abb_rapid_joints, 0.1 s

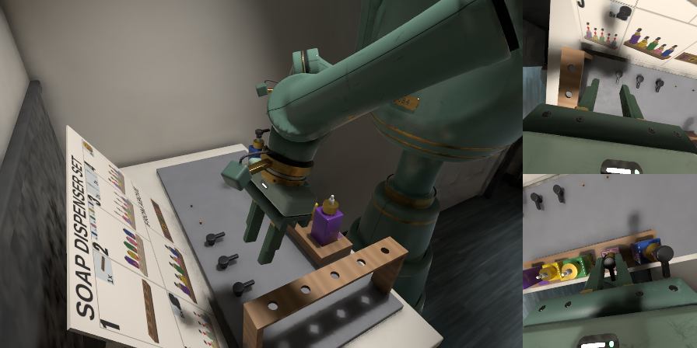R joints -11 4 -15 123 31 -110 52, 332 -183 144, 35 -1 -94, -2 -100 0, 20. L joints 87 11 -127 73 -115 54 -122, 526 96 162, 26 1 -97, 0 -100 -1, 38. Torso joints 547. Base. Camera 687 368 493, -42 -73 -54, -88 48 4
T_ROB_R: MoveAbsJ [-10.7,4.3,-14.7,122.5,31.3,-110.5,51.6], vmax, fine, tool0;
T_ROB_R: g_MoveTo 19.9;
T_ROB_L: MoveAbsJ [86.5,11.4,-127.3,73.0,-114.7,54.4,-122.1], vmax, fine, tool0;
T_ROB_L: g_MoveTo 38.0;
Set_torso [546.9];
Set_base [0.0,0.0,0.0];

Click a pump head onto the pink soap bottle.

T_ROB_R: MoveAbsJ [-10.9,4.8,-14.8,121.5,31.0,-109.1,51.3], vmax, fine, tool0;
T_ROB_R: g_MoveTo 0.0;
T_ROB_L: MoveAbsJ [86.5,11.3,-127.3,72.9,-114.6,54.5,-122.3], vmax, fine, tool0;
Set_base [0.2,0.2,0.0];
